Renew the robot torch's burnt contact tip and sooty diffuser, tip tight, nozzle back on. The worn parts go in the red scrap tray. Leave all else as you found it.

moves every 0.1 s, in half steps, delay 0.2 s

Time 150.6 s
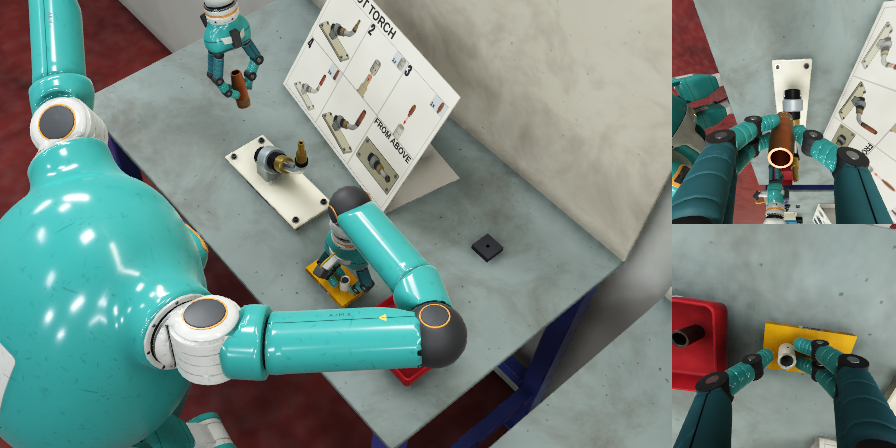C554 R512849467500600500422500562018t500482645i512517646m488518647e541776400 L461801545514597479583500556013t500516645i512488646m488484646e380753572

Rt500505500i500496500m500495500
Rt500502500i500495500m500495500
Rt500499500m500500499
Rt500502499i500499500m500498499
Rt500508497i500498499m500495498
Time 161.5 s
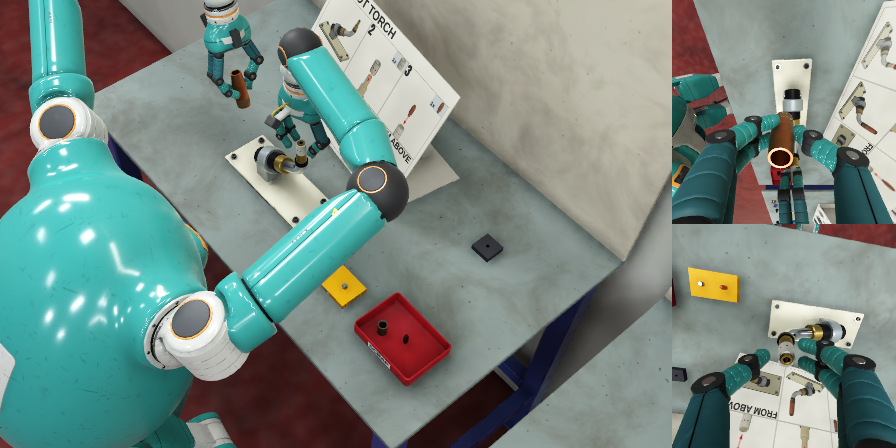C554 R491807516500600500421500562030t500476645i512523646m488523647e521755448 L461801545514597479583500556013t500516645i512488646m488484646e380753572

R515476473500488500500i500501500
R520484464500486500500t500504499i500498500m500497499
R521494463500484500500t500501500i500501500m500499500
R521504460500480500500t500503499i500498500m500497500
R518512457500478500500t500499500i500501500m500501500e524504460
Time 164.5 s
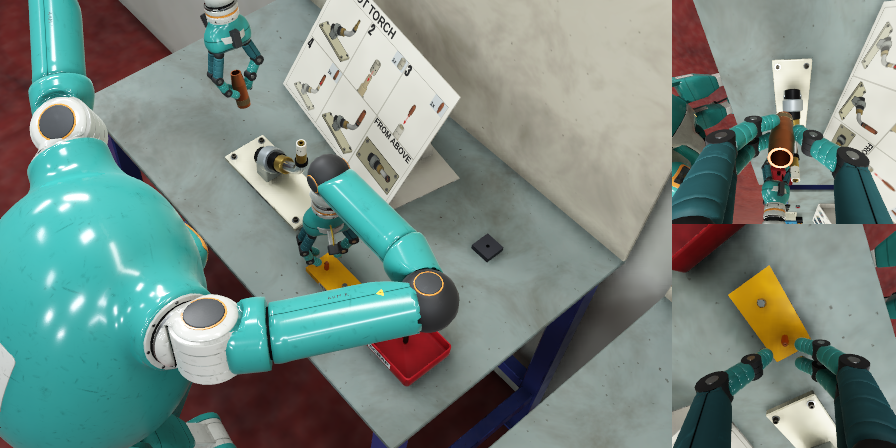C554 R503845480500600500402500480023t500479646i512520647m488520646e540779415 L461801545514597479583500556013t500516645i512488646m488484646e380753572

R500506497i500499500m500499500
R500510497m500501500
R500512497t500504499i500497499m500497499
R500510497t500501500i500499500m500499500
R500512497i500499500m500500501
R499512499t500501500i500499500m500500501
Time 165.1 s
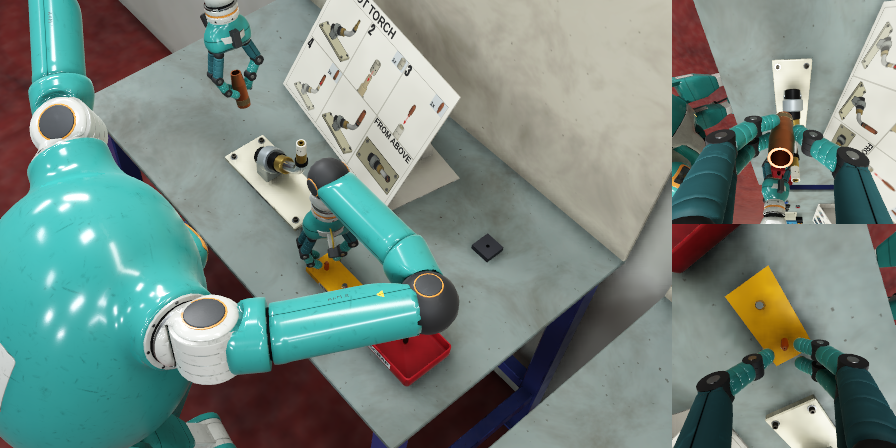C554 R503847479500600500402500480018t500482645i512517646m488518646e540780415 L461801545514597479583500556013t500516645i512488646m488484646e380753572

R499512499t500506498i500495499m500496499
R500510500t500501500i500499500m500499500
R500510500t500501500i500499500m500498500
R500508500t500498501
R501506501i500501500
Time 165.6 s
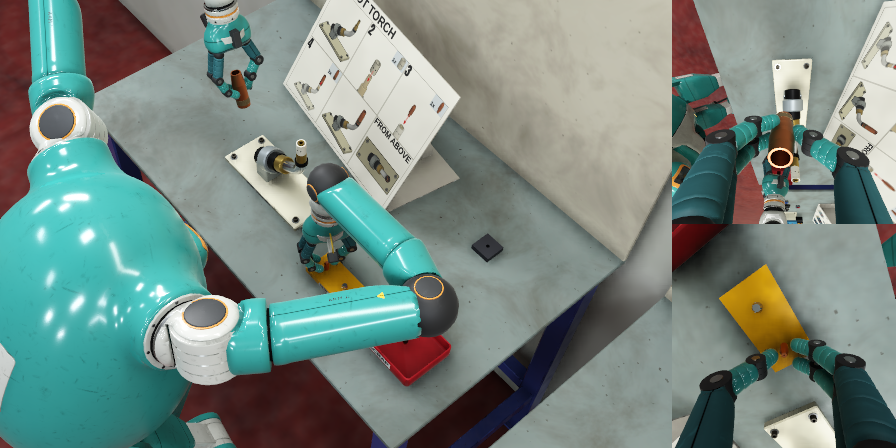C554 R503850479500600500402500480015t500484645i512515646m488517647e540782415 L461801545514597479583500556013t500516645i512488646m488484646e380753572

hold
R500500500
hold
Rm500499500
Rt500502500i500499500m500498500
R499498501t500506498i500496499m500495499
Rt500508497i500493498m500494498
Rt500509496i500492497m500493497
Rt500507498m500494498
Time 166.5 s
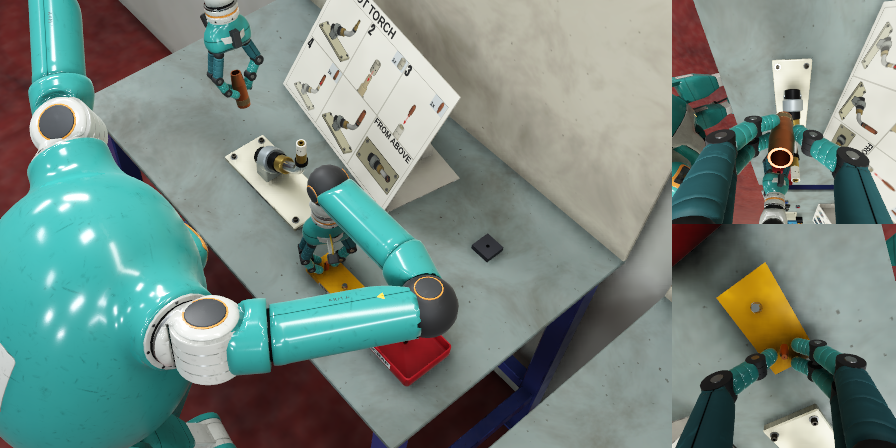C554 R503851479500600500402500480010t500487644i512514646m488513646e540782415 L461801545514597479583500556013t500516645i512488646m488484646e380753572

Rt500495503i500503502m500499502
hold
Rm500499502
Rm500496500
Rt500501500i500499500m500497500
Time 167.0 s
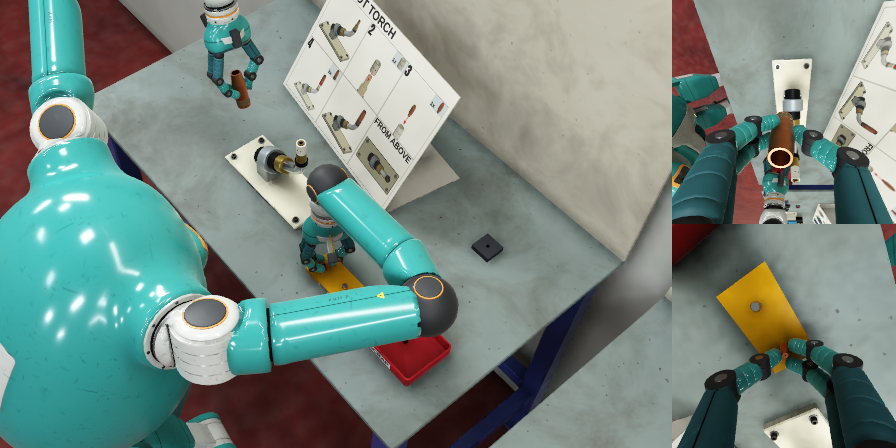C554 R503851479500600500402500480008t500487645i512514647m488509647e540782415 L461801545514597479583500556013t500516645i512488646m488484646e380753572

Rt500505498i500496499m500498499
Rt500505500i500495500m500498500
Rt500505500i500495500m500498500
Rt500499501i500499500m500501501
Rt500502498i500497498m500498499
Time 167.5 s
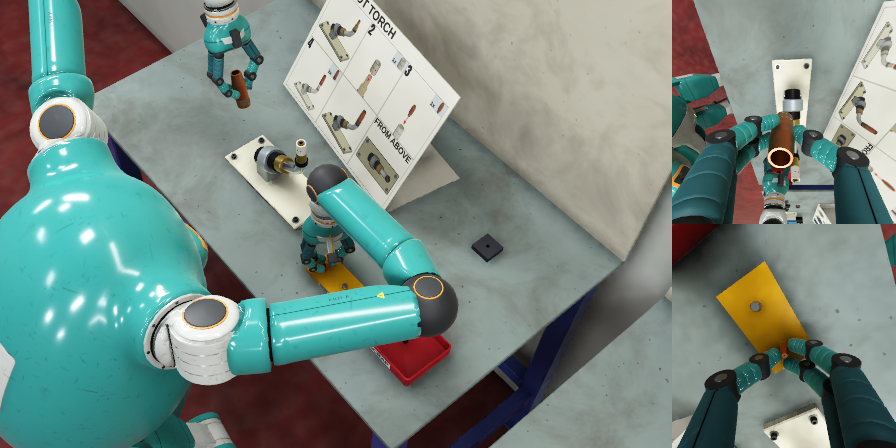C554 R503851479500600500402500480002t500489645i512511647m488505646e540782415 L461801545514597479583500556013t500516645i512488646m488484646e380753572

Rt500507496i500494497m500495497
Rt500510495i500493496m500493496
Rt500508496i500493497
Rt500507497i500492497
Ri500491497m500497499
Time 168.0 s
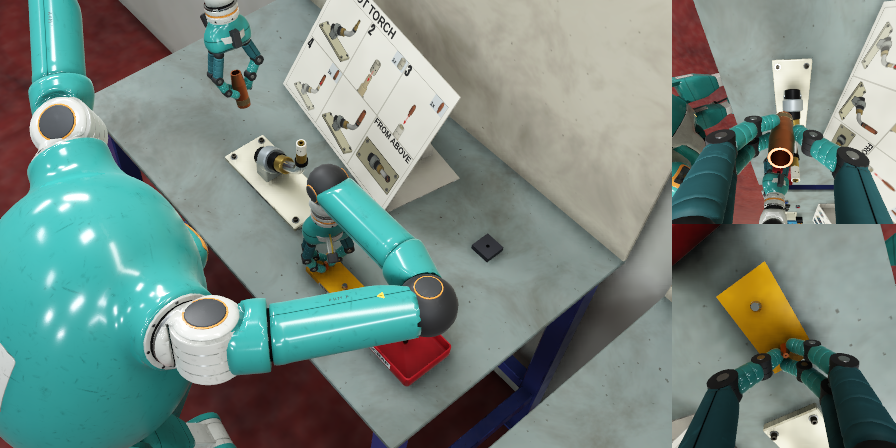C554 R503851479500600500402500480000t500492644i512511646m488501644e540782415 L461801545514597479583500556013t500516645i512488646m488484646e380753572

hold
hold
hold
R500498500
R500494500
R500492500
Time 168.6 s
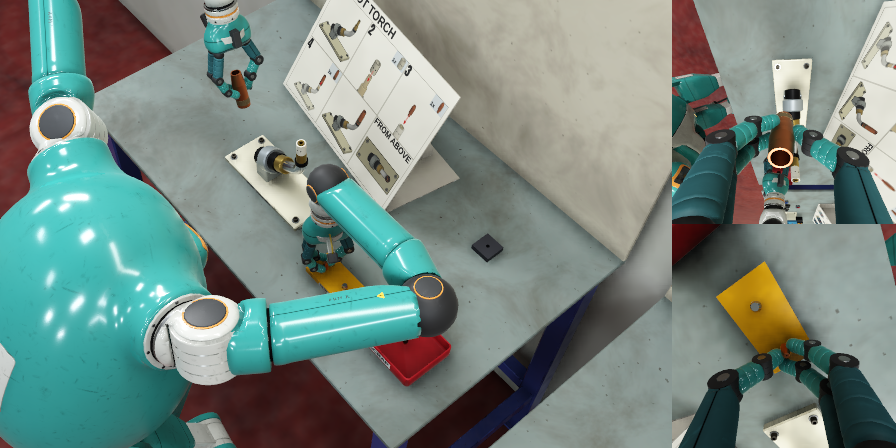C554 R503851479500600500402500480000t500492644i512511646m488501644e540782415 L461801545514597479583500556013t500516645i512488646m488484646e380753572

R500492500
R500490500
R500488500
R500488500
R500488500
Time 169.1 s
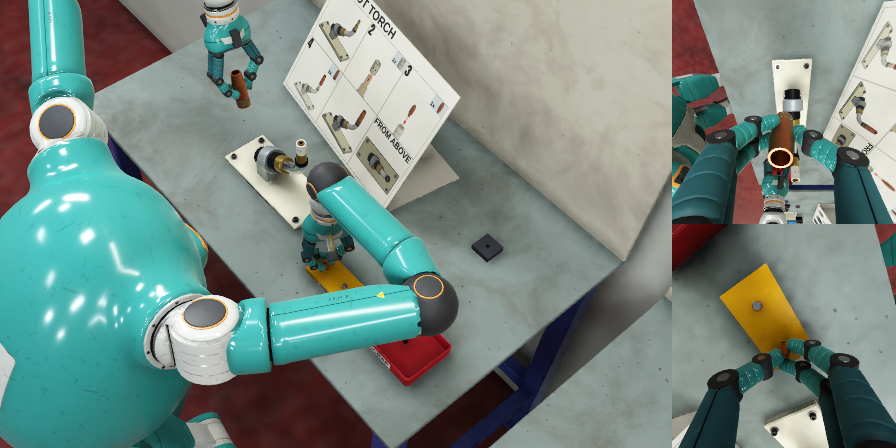C554 R503848479500600500402500480000t500492644i512511646m488501644e540781415 L461801545514597479583500556013t500516645i512488646m488484646e380753572

R500490500
hold
R500498500
hold
hold
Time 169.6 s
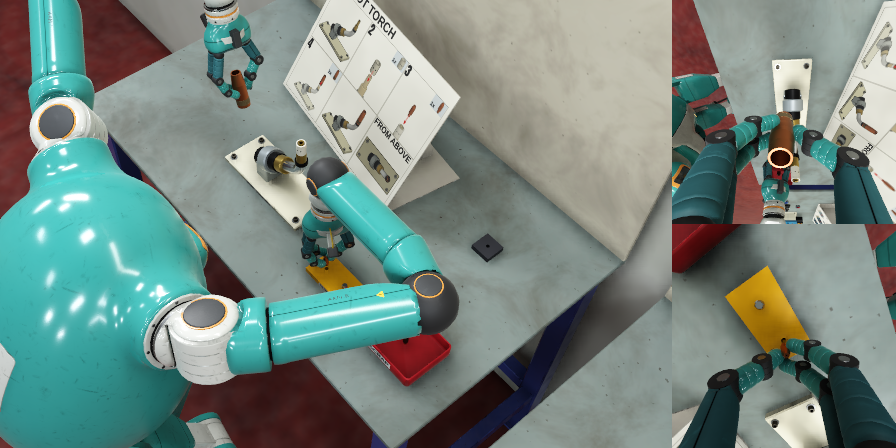C554 R503846479500600500402500480000t500492644i512511646m488501644e540780415 L461801545514597479583500556013t500516645i512488646m488484646e380753572

R500490500500496500500
R501482501500492500500
R501474501500490500500
R500472503500490500500
R500468506500488500500
R499468507500484500500
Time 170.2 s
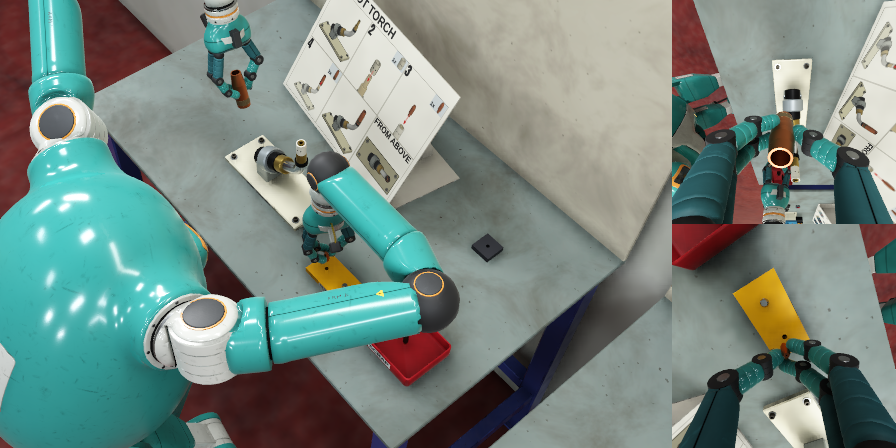C554 R503841480500600500404500474000t500492644i512511646m488501644e540777415 L461801545514597479583500556013t500516645i512488646m488484646e380753572

R497466509500480500500
R497464509500476500500e496476507
R499460510500474500500
R498458511500474500500
R496458516500472500500
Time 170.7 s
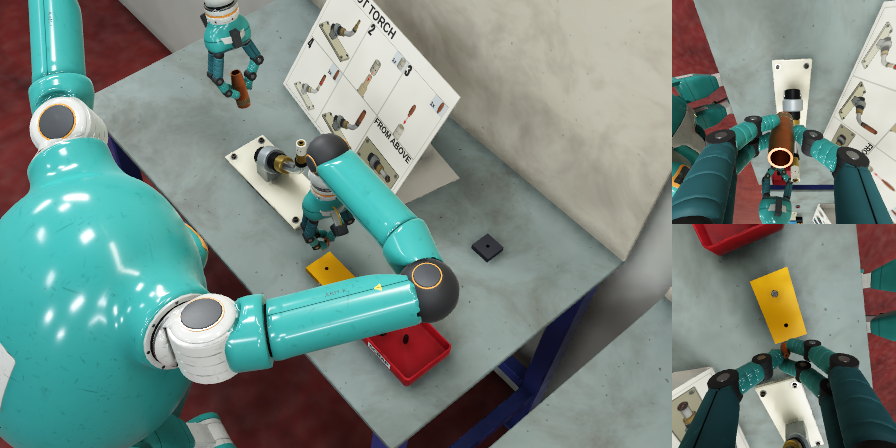C554 R503831482500600500410500456000t500492644i512511646m488501644e539772417 L461801545514597479583500556013t500516645i512488646m488484646e380753571

R496458519500472500500
R495458520500472500500t500506498i500490496
R495458520500470500500
R495458523500468500500
R494458524500470500500
